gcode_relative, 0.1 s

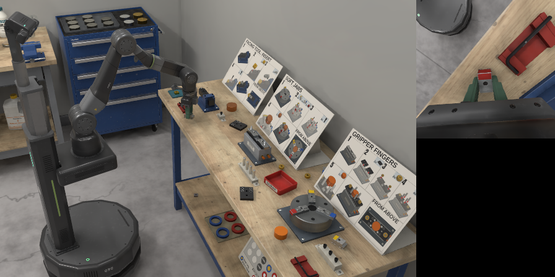R 586 -133 916, 0 0 -100, 79 61 0, 26. Base. Camera -443 -1946 2168, 44 70 -56, 85 -53 1

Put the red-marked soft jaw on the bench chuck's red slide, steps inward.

G91 G1 X0.2 Y0.0 Z12.4 A0.0 B0.0 C0.0 S0.0
